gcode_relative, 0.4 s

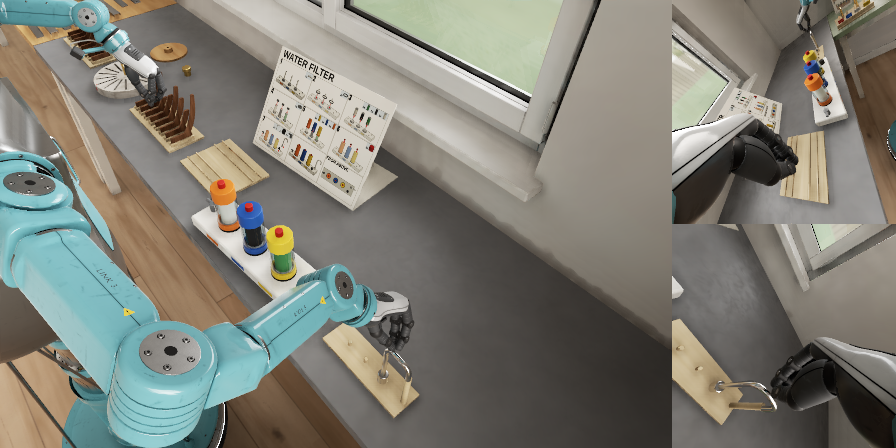R 429 -546 173, -1 -35 -94, 100 -1 0, 0, tips 16 42 123, 23 52 125, 6 50 125. L 405 318 248, -1 0 -100, -58 82 1, 0, tips 15 -43 123, 24 -50 125, 6 -51 124. Base. Camera 70 -820 948, 44 53 -73, 77 -64 0

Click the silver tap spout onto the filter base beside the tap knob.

T1 M100 (thumb) 2.4 19.8 -8.3
T1 M100 (index) -2.6 -10.0 -4.1
T1 M100 (middle) -1.2 -9.7 -5.5
